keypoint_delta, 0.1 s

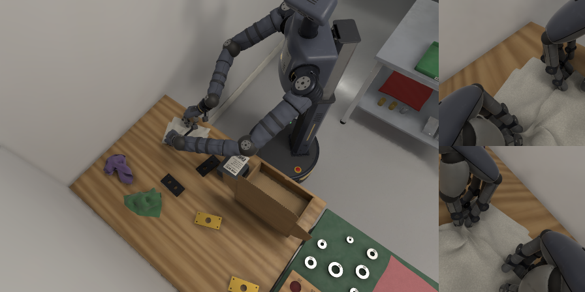R -217 1369 811, -9 99 -13, -99 -8 11, 15, tips 14 36 126, 23 65 128, 4 68 127, -14 68 125, -32 71 113. L -279 1367 714, 9 99 13, 71 3 -70, 0, tips 14 -41 124, 20 -54 126, 4 -52 125, -12 -47 121, -28 -49 109. Base. Camera 1386, -4 89 44, 100 5 0

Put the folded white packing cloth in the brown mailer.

R500501500559504493440496507t501461498i498527498m501522498r502523497l503519496 L500500500t503478491i500514494m500504498r500499500l500500500 B500500500
